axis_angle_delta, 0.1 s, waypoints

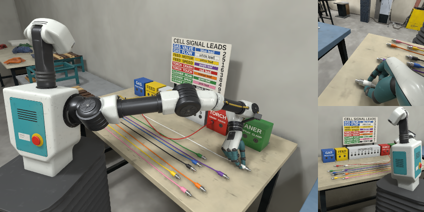R 239 -729 15, -26 -43 -87, -86 50 1, 3, tips 16 34 123, 16 60 124, 7 45 63, -10 43 56, -22 42 51. Base. Camera -508 -605 587, 87 27 -42, 30 -95 1

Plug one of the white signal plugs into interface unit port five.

position: 0.0 0.0 0.0; gripper: 0.1; thumb: 0.0 0.7 -0.2; index: 0.1 -0.6 -0.2; middle: 0.0 0.0 0.1; ring: 0.0 0.0 0.0; little: 0.1 -0.1 0.1
base: 0.0 0.0 0.0
